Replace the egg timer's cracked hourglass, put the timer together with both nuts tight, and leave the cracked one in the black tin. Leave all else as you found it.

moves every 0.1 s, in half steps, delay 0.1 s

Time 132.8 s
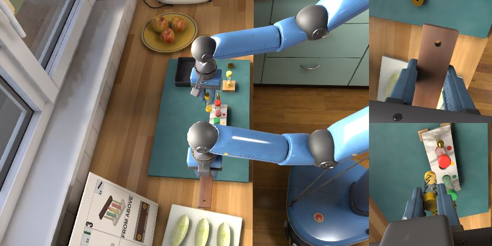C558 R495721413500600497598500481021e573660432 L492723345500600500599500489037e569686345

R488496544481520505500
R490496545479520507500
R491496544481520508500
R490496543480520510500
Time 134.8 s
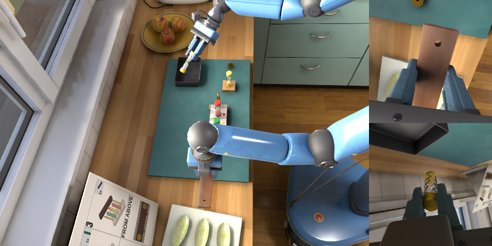C558 R479725467442560445569500427021e587674472 L492723346500600500599500489037e569686345

R494510533490508513500
R496504525494506508500
R499502512496502505500
hold
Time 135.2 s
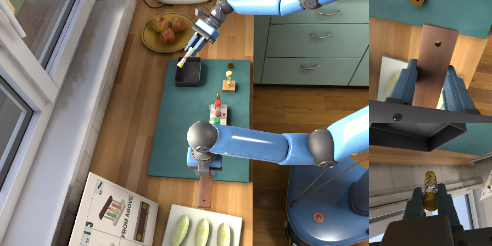C558 R477727475433549444564500423021e585671477 L492723346500600500599500489037e569686345

R500500500
hold
hold
hold
R500508500e501508498 L500508500e500506500
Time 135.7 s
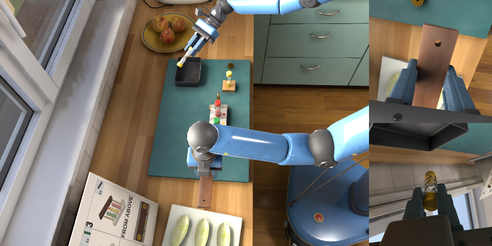C558 R477727475433548444564500423021e584670478 L492723346500600500599500489037e569686345

R500524500e501524498 L500524500e500522500
R500540500e501538498 L500538500e500538500
R500550500e497540500 L500548500e503544500
R500554500e492532504 L500554500e503546500
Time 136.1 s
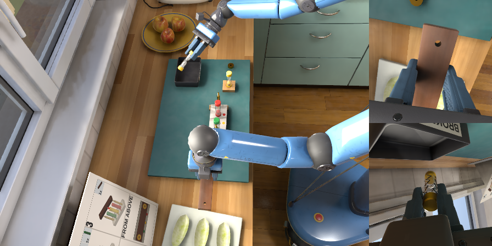C558 R477734475433549444564500423021e584674478 L492730346500600500599500489037e569691345

R500546500e496536502 L500548500e503544500
R500542500e500542500 L503542500e500542500
R502540501e504546498 L503538500e500542500
R502528501e509556495 L503530500e497540500
